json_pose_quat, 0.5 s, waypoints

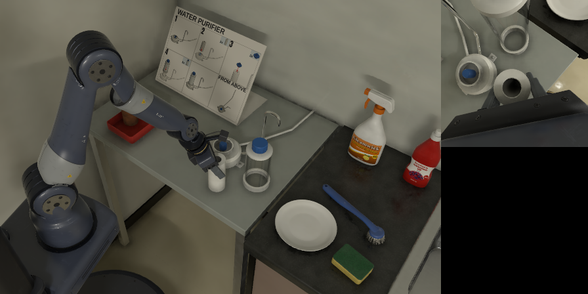R 416 -299 86, 29 -35 -89, -77 -64 0, 52. Camera -407 -650 1109, 64 27 -72, 39 -92 1
{"arm": {"position": [0.416, -0.299, 0.086], "rotation": [0.098, 0.881, -0.412, 0.210], "gripper": 0.052}}

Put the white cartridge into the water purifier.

{"arm": {"position": [0.429, -0.295, 0.148], "rotation": [0.096, 0.885, -0.404, 0.211], "gripper": 0.043}}
